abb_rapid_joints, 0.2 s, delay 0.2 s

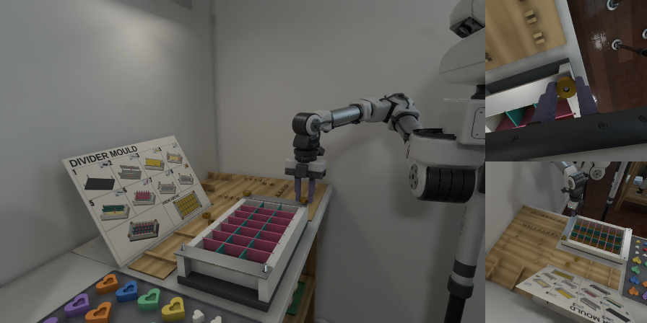R joints 82 111 -77 135 -66 83 150, 557 -51 92, 0 0 -100, -100 9 0, 27. Torso joints 580. Base. Camera 401 711 397, 42 -88 -24, -91 -42 -3
MoveAbsJ [81.8,111.3,-77.4,135.3,-66.4,83.3,149.7], vmax, fine, tool0;
g_MoveTo 27.2;
Set_torso [579.9];
Set_base [0.0,0.0,0.0];

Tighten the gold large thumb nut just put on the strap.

MoveAbsJ [82.1,113.3,-78.3,135.2,-65.3,81.1,160.5], vmax, fine, tool0;
g_MoveTo 38.2;
Set_base [0.0,0.1,0.0];
